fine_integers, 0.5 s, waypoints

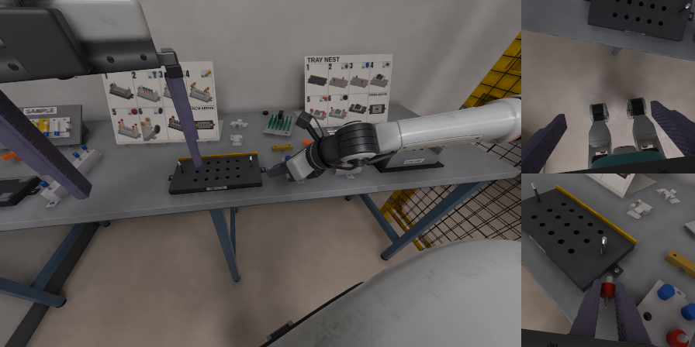R 482 -245 49, 67 23 -71, 32 -95 0, 21. L 371 31 249, 0 0 -100, 0 -100 0, 128. Base. Head -26 43. Camera 145 -36 405, 66 -32 -68, -44 -90 0
48197,-24546,4946,-27590,-4504,-11352,2067,37143,3051,24868,31415,1,-4,12800,0,0,0,-4503,7490

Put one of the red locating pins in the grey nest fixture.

48640,-25562,15454,-27591,-4503,-11368,0,37139,3057,24871,31414,2,-2,12800,9,-1,-1,-4475,7493
